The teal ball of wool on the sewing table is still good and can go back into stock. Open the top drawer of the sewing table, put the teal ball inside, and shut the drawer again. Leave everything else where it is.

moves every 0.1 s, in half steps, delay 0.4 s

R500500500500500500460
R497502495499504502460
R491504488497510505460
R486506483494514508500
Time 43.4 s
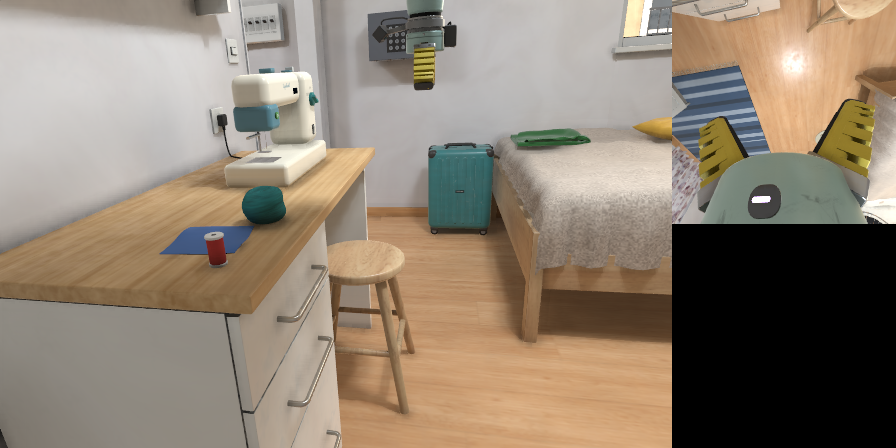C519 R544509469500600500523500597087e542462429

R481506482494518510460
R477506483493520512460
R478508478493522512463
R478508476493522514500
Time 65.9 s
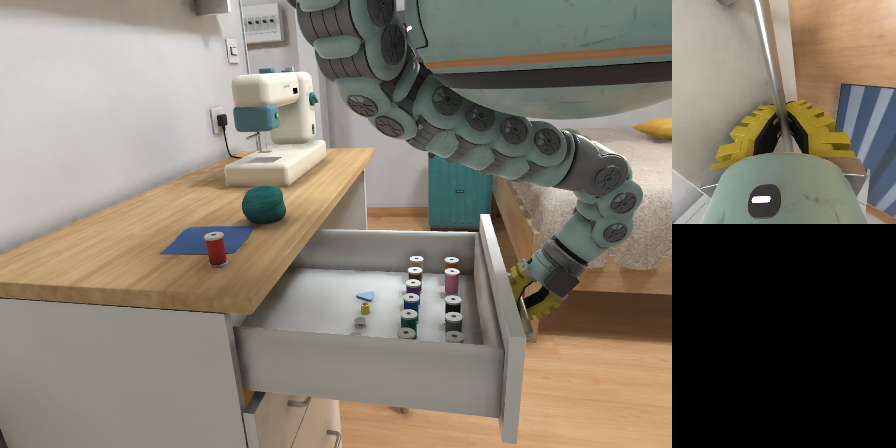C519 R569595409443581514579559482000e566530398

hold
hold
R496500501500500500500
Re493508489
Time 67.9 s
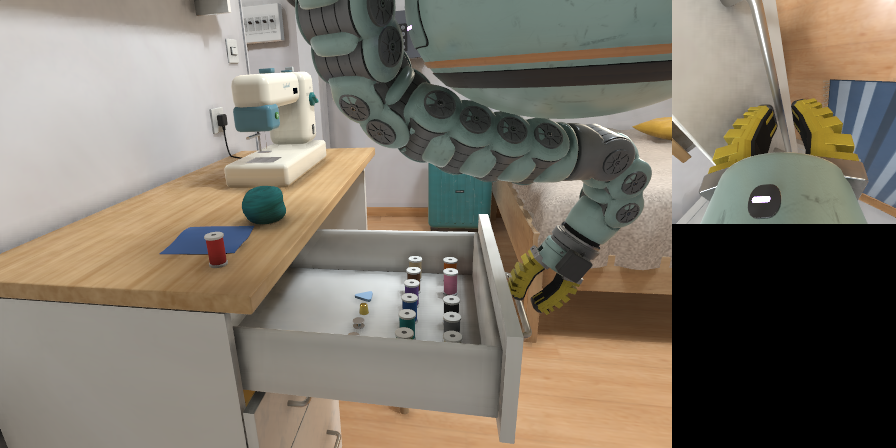C519 R574588406451586511584550480020e563527393

hold
hold
R500492500e498492499
R500480500e498480499
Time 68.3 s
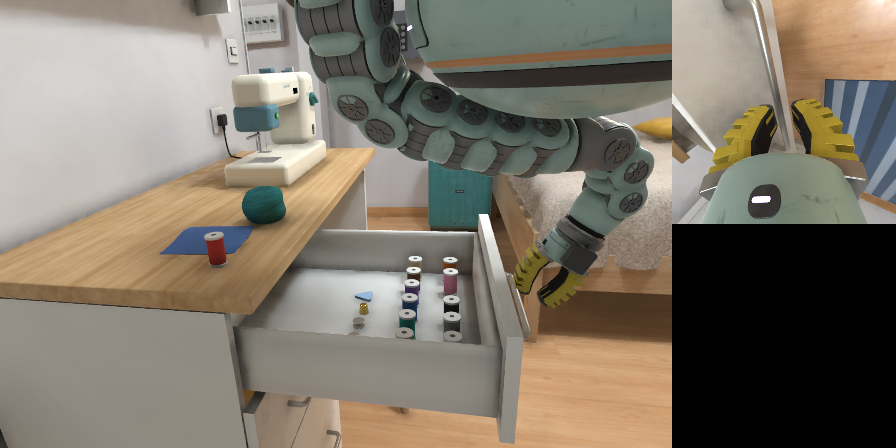C519 R576586406452587511585549480020e564526393

R500468500e498466500
R500456500e498456500
R500446500e499452494
R500446500e499452494
R498450500e498452499
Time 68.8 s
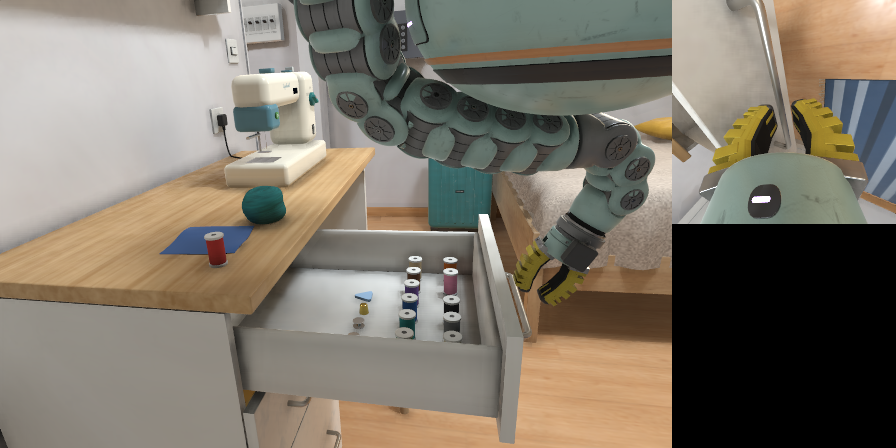C519 R576584406452587511585549480020e564522393

R498458500e498456500
R498456500e500456500
R500454500e500454500
R500454500e500454500
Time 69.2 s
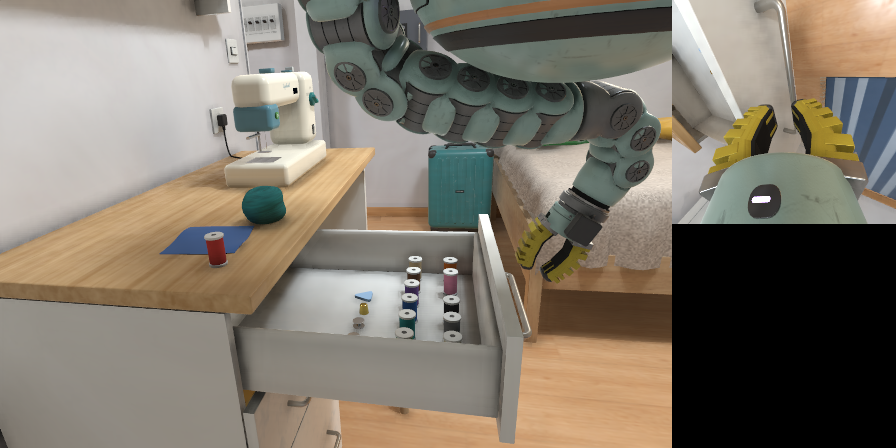C519 R576574406453587511585549480020e564514392

R500454500e500454500
R500456498e499454502
R500462500e499460502
R500464500e500462500
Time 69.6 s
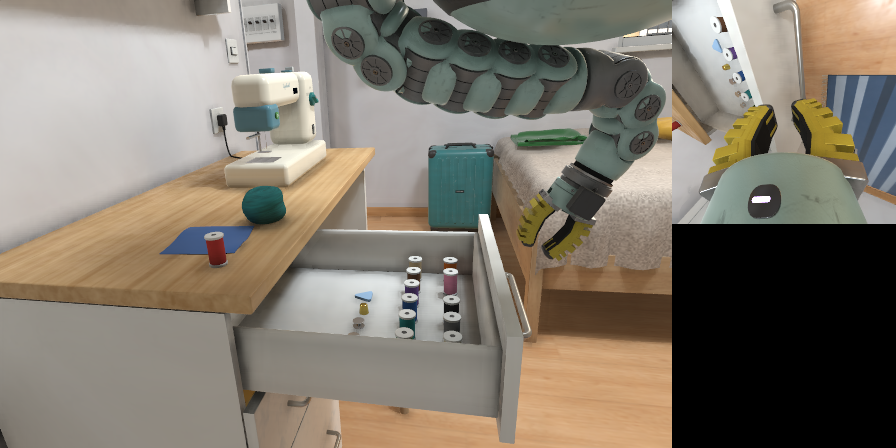C519 R576565406452587511585549480020e563505392

R500458500e500458498
R500456500e498456500
R500464500e499462502
R500476500e501470504
